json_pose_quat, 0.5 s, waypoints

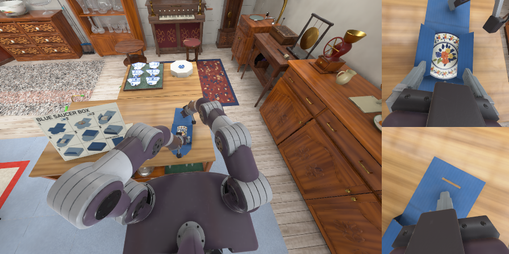R 648 -5 19, 43 27 -86, 52 -85 0, 0. L 431 30 45, 58 -12 -81, -19 -98 1, 94. Base. Camera 11 -4 801, 55 -4 -83, -8 -100 0
{"right": {"position": [0.648, -0.005, 0.019], "rotation": [0.073, -0.929, -0.261, -0.254], "gripper": 0.000}, "left": {"position": [0.431, 0.030, 0.045], "rotation": [0.032, 0.946, -0.089, 0.310], "gripper": 0.094}, "base": [0.000, 0.000, 0.000]}

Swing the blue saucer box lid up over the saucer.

{"right": {"position": [0.633, -0.050, 0.014], "rotation": [0.071, -0.930, -0.261, -0.250]}, "left": {"position": [0.428, 0.028, 0.042], "rotation": [0.062, 0.922, -0.160, 0.346]}, "base": [0.000, 0.000, -0.001]}
